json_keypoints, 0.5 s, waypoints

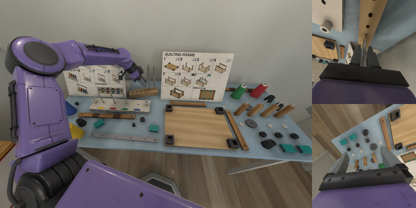R 491 -462 1061, 0 0 -100, 0 100 0, 94. L 621 271 900, 22 -44 -87, 89 45 0, 20. Base. Camera 124 25 1342, 61 21 -76, 32 -95 0
{"right": {"points": [490.8, -462.0, 1181.3, 490.7, -519.0, 1061.3, 490.7, -405.0, 1061.4]}, "left": {"points": [594.6, 323.9, 1003.9, 639.3, 279.8, 899.7, 603.2, 261.4, 899.8]}, "base": [0.0, 0.0, 0.000]}

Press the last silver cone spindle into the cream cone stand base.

{"right": {"points": [490.5, -462.2, 1181.3, 490.5, -519.1, 1061.3, 490.5, -405.1, 1061.3]}, "left": {"points": [594.5, 324.0, 998.0, 639.3, 280.1, 893.8, 603.3, 261.7, 893.9]}}
